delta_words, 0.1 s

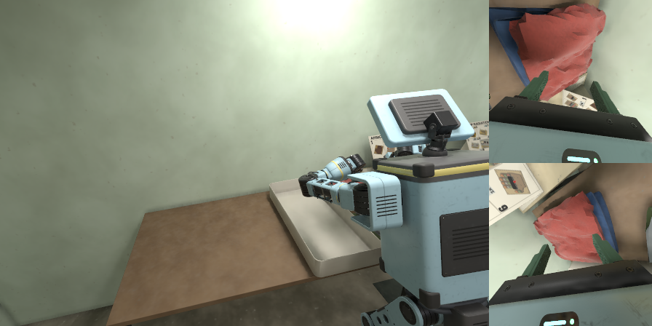R 769 690 1279, -16 84 52, -13 51 -85, 81. L 590 697 1289, 22 70 68, 0 -70 72, 81. Base. Camera 906, -4 40 92, 100 9 0

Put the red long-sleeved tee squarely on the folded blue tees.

R left 2 down 13 near 8 tipaway 4 ccw 6 close 5 L right 7 down 12 near 18 ccw 3 close 5 B500500500
